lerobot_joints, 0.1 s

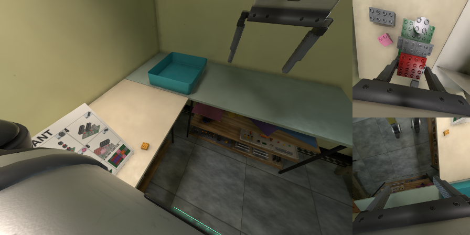R joints 104 11 -71 77 -81 114 -110, 444 -24 1219, 0 0 -100, 0 100 0, 110. L joints 59 127 -130 86 -47 32 -72, -67 632 861, 0 0 -100, 3 -100 0, 72. Torso joints 477. Base. Head 25 50. Camera 110 33 1346, 58 27 -77, 42 -91 0
{"right_j1.pos": 103.9, "right_j2.pos": 11.4, "right_j3.pos": -70.9, "right_j4.pos": 76.9, "right_j5.pos": -80.7, "right_j6.pos": 113.9, "right_j7.pos": -110.2, "right_grip.pos": 100, "left_j1.pos": 58.9, "left_j2.pos": 127.1, "left_j3.pos": -130.3, "left_j4.pos": 86.2, "left_j5.pos": -46.8, "left_j6.pos": 32.1, "left_j7.pos": -71.6, "left_grip.pos": 65, "t1.pos": 477.1, "forward.pos": 0.0, "left.pos": 0.0, "turn_left.pos": 0.0, "pan.pos": 25.1, "tilt.pos": 50.0}

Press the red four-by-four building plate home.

{"right_j1.pos": 103.9, "right_j2.pos": 11.4, "right_j3.pos": -70.9, "right_j4.pos": 77.0, "right_j5.pos": -80.7, "right_j6.pos": 113.9, "right_j7.pos": -110.2, "right_grip.pos": 100, "left_j1.pos": 56.7, "left_j2.pos": 128.7, "left_j3.pos": -127.6, "left_j4.pos": 87.4, "left_j5.pos": -46.8, "left_j6.pos": 33.5, "left_j7.pos": -71.7, "left_grip.pos": 65, "t1.pos": 477.2, "forward.pos": 0.1, "left.pos": 0.0, "turn_left.pos": 0.0, "pan.pos": 25.0, "tilt.pos": 50.0}
